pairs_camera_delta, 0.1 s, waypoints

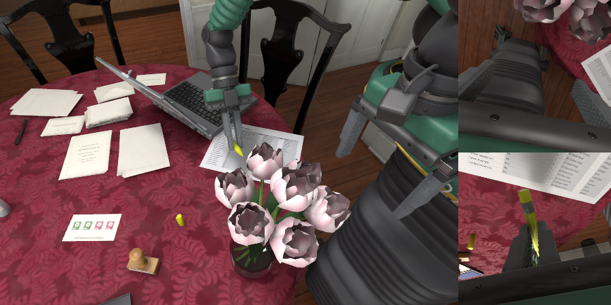R 16 -22 655, 16 95 26, 97 -21 16, 11. L 216 37 386, 3 66 75, -40 -68 62, 110. Camera 590, -2 -66 -75

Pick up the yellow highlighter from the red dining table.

R: position x=+21 y=-39 z=+31 rotation rx=-8.6 ry=+2.6 rz=-0.8 grip=-5 | L: position x=+0 y=+0 z=+0 rotation rx=+0.0 ry=-0.1 rz=+0.1
